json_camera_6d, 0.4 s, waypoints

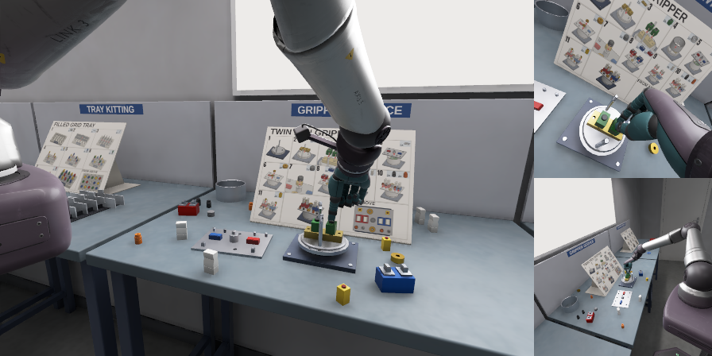R 142 81 610, -17 94 28, 34 -21 92, 0, tips 15 41 125, 16 54 126, 6 44 74, -10 40 66, -21 39 60. Base. Camera 311, 1 -97 -23
{"arm": {"position": [0.142, 0.081, 0.610], "rotation": [-0.927, -0.251, 0.280, 0.336, -0.215, 0.917], "gripper": 0.000, "thumb": [0.015, 0.041, 0.125], "index": [0.016, 0.054, 0.126], "middle": [0.006, 0.044, 0.074], "ring": [-0.010, 0.040, 0.066], "little": [-0.021, 0.039, 0.060]}, "base": [0.000, 0.000, 0.000]}

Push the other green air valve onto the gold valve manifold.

{"arm": {"position": [0.141, 0.095, 0.612], "rotation": [-0.927, -0.251, 0.280, 0.335, -0.213, 0.918], "gripper": 0.000, "thumb": [0.018, 0.064, 0.115], "index": [0.020, 0.033, 0.116], "middle": [0.006, 0.044, 0.070], "ring": [-0.010, 0.040, 0.062], "little": [-0.020, 0.039, 0.056]}, "base": [0.000, 0.000, 0.000]}
